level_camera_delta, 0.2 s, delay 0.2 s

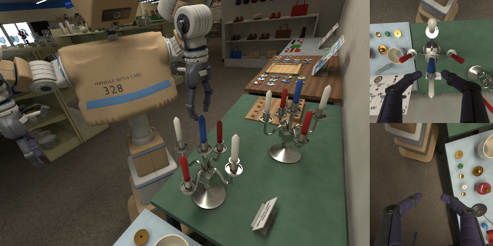R -470 307 389, 0 100 0, 62 0 -78, 38, tips 0 -28 146, 0 27 147. L 17 257 467, 0 100 -1, 57 1 82, 39, tips 0 28 145, 0 -27 146. Base. Camera 637, -6 53 85, 99 12 0

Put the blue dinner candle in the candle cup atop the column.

R500500500500500500500t500500500i500500499 L522470551501514501501t500500500i500500500 B500500500
